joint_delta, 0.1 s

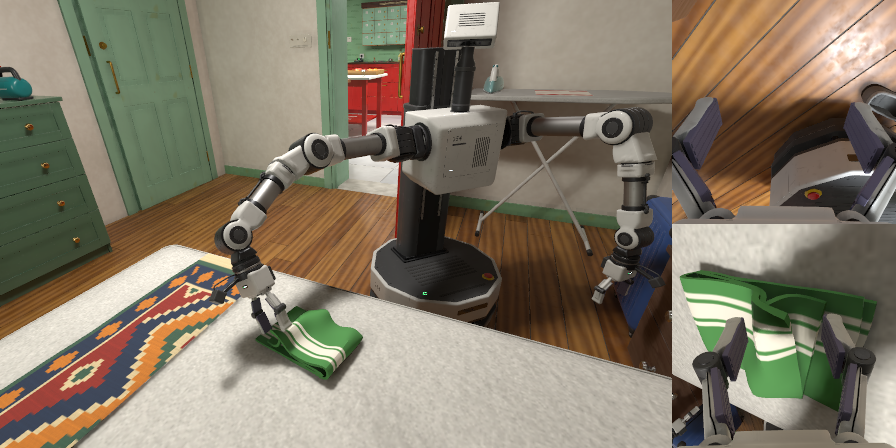R joints 119 67 42 6 -61 -14, 491 -774 575, 47 25 -85, -67 -53 -52, 61. L joints 107 0 89 0 -17 0, 563 248 407, 0 0 -100, 0 -100 0, 96. Torso joints 325. Camera 1101 -828 1122, -85 29 -45, 33 94 -3

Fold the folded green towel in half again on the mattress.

R513482525436532551504
